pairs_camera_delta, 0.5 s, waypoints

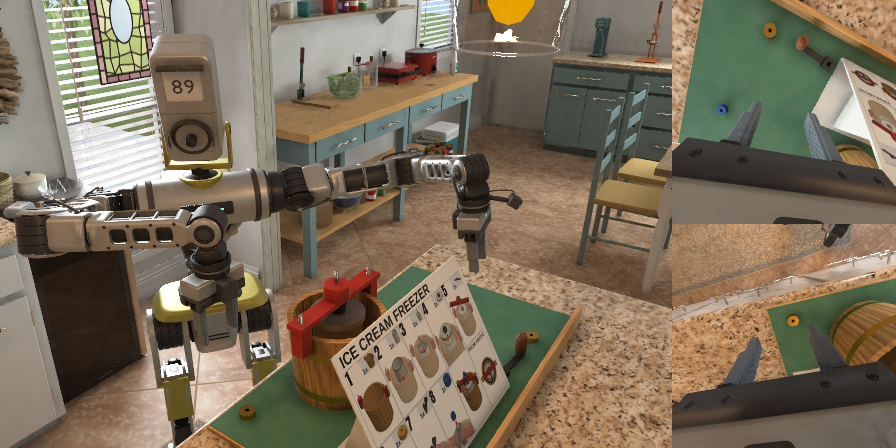R -218 194 1078, 0 91 41, 59 -33 73, 61. L 312 79 1286, 15 92 35, -43 38 -82, 57. Base. Camera 824, 0 -91 -41

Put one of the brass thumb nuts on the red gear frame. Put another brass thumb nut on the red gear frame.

R: position x=+33 y=+88 z=+21 rotation rx=-0.1 ry=-7.6 rz=-3.4 grip=-3 | L: position x=+101 y=+90 z=+44 rotation rx=-2.3 ry=-1.6 rz=-4.6 | base forward=+0 left=+0 turn_left=+0.0
